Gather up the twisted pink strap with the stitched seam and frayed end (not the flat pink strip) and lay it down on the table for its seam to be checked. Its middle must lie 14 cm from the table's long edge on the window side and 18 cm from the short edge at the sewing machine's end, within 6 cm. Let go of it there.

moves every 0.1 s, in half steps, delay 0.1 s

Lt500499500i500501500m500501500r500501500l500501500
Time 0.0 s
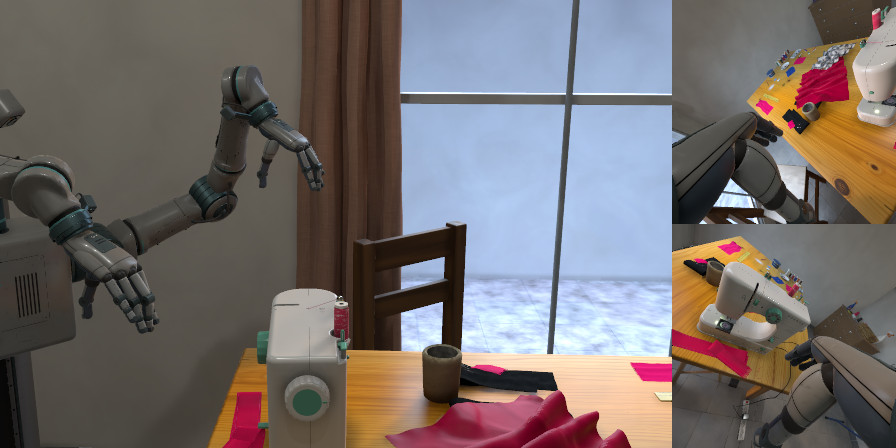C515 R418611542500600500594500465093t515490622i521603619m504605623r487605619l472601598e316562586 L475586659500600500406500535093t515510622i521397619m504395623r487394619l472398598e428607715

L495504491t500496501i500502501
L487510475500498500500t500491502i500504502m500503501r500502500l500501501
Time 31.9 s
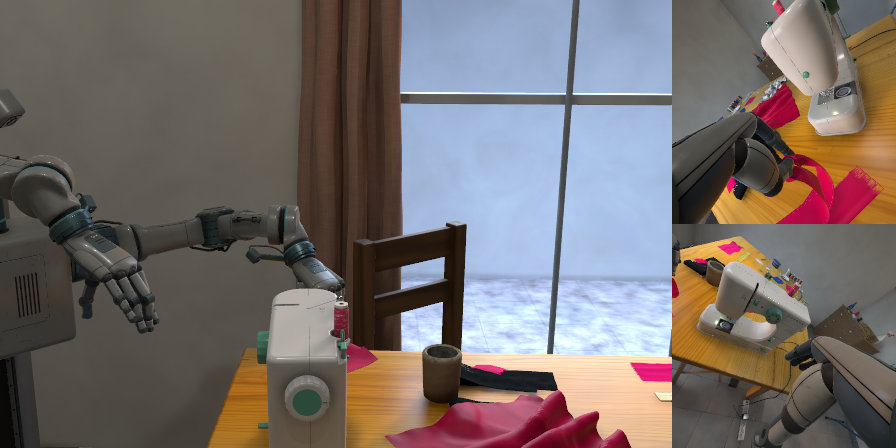C515 R418611542500600500594500465093t515490622i521603619m504605623r487605619l472601598e316562586 L491649620510599488437515576000t517456618i523445621m504452622r488452620l472450606e430625718

L475532481504498503500
L474532484504500503500
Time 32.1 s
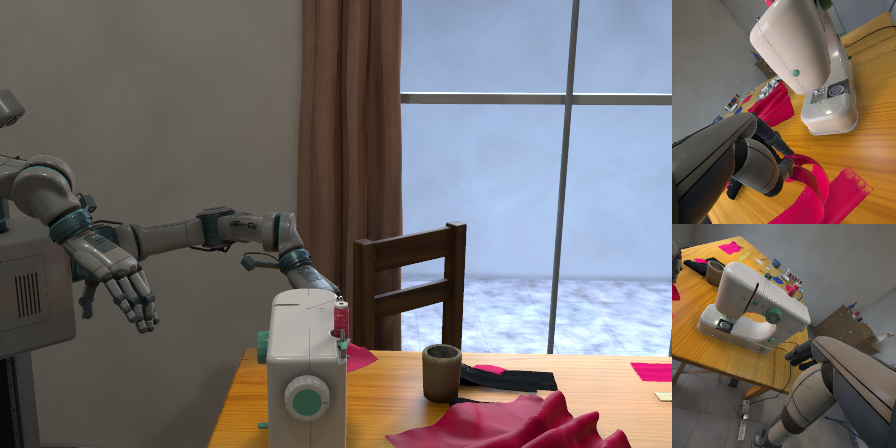C515 R418611542500600500594500465093t515490622i521603619m504605623r487605619l472601598e316562586 L489652618509599489436514576000t517456618i523445621m504452622r488452620l472450606e430625718

L475530486504500503500
L475530486504500503500
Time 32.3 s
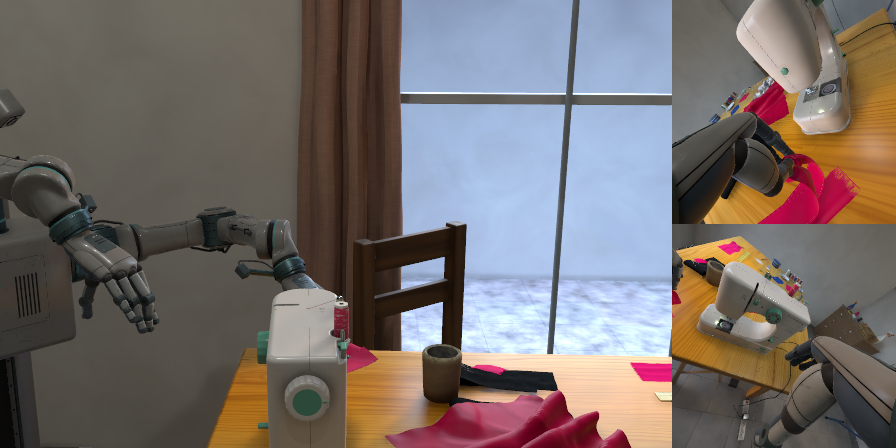C515 R418611542500600500594500465093t515490622i521603619m504605623r487605619l472601598e316562586 L485656616508599491436512576000t517456618i523445621m504452622r488452620l472450606e430625717

L477530485502500504500
L476530483502500504500
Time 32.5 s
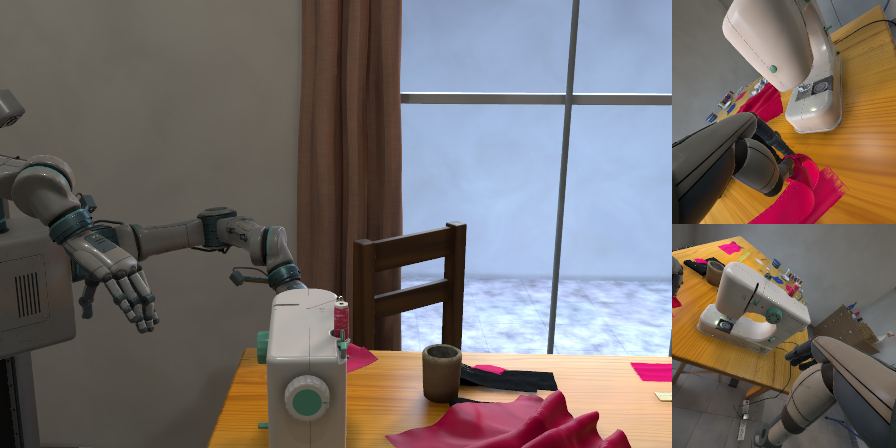C515 R418611542500600500594500465093t515490622i521603619m504605623r487605619l472601598e316562586 L482659614507599492436510576000t517456618i523445621m504452622r488452620l472450606e431625717

L478528482504500503500
L479526486504500503500
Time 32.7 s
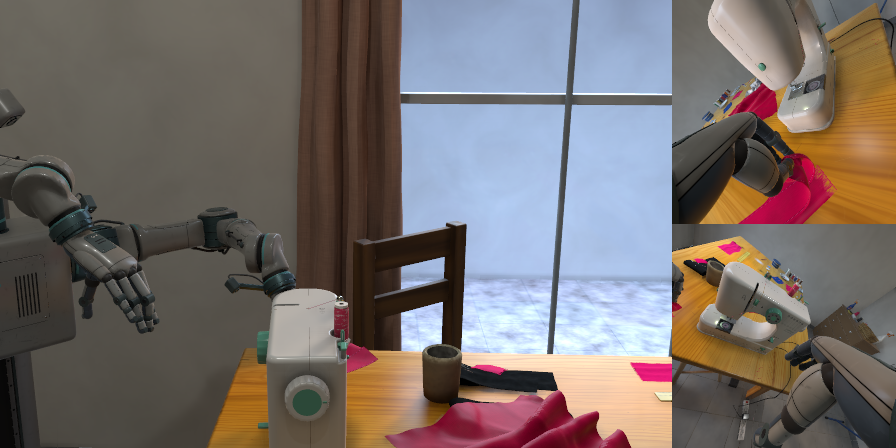C515 R418611542500600500594500465093t515490622i521603619m504605623r487605619l472601598e316562586 L480663613505600493435509576000t517456618i523445621m504452622r488452620l472450606e431625716

L478524488504498503500
L480524488504498503500
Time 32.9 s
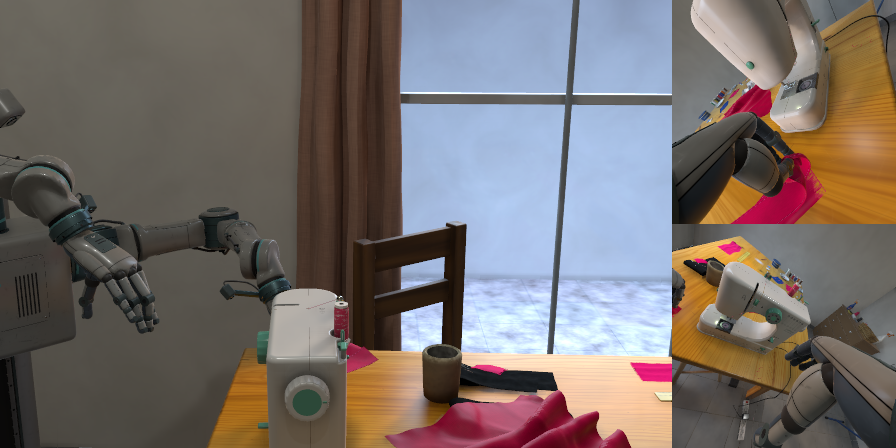C515 R418611542500600500594500465093t515490622i521603619m504605623r487605619l472601598e316562586 L477665611505600494435507576000t517456618i523445621m504452622r488452620l472450606e432625715

L480524488
L482522487501500502500
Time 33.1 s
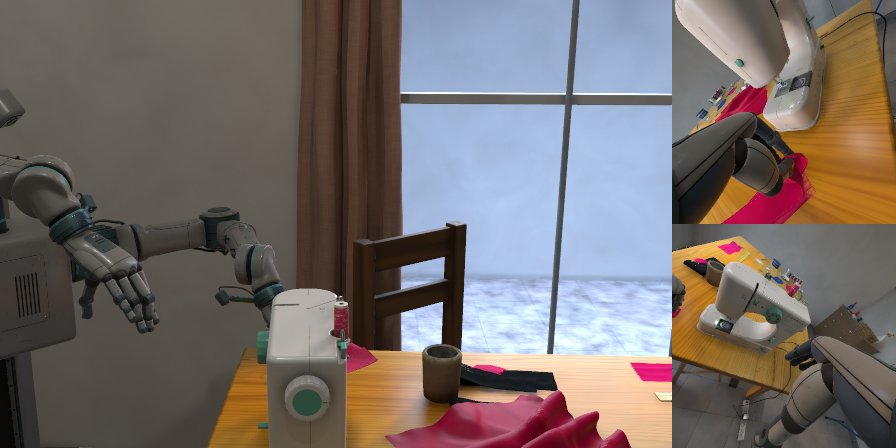C515 R418611542500600500594500465093t515490622i521603619m504605623r487605619l472601598e316562586 L475668610504600496434506575000t517456618i523445621m504452622r488452620l472450606e432625714

L484518490502500504500
L491512496
